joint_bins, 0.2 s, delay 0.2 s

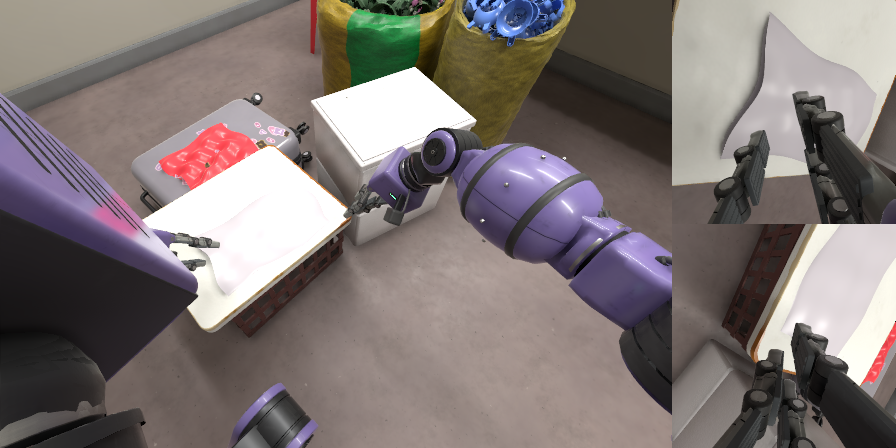R joints 112 18 -79 65 94 -54 46, 569 310 433, -21 50 -84, -25 80 54, 4. L joints -40 56 14 132 -16 -25 13, 256 460 415, 54 14 -83, 68 50 53, 30. Torso joints 96. Camera 257 51 984, 37 39 -84, 73 -68 0

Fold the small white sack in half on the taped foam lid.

119 107 139 96 138 128 90 14 142 97 138 104 96 174 107 60 128
